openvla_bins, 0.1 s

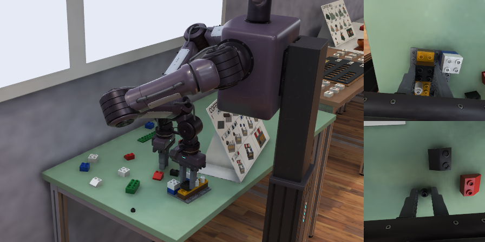R -69 165 1873, -3 92 40, -35 36 -86, 24. L 20 211 1675, -3 91 40, -75 -29 59, 31. Base. Camera 917, 4 -92 -40

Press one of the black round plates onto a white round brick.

128 128 128 128 128 128 0 128 131 129 128 128 128 0 128 128 128
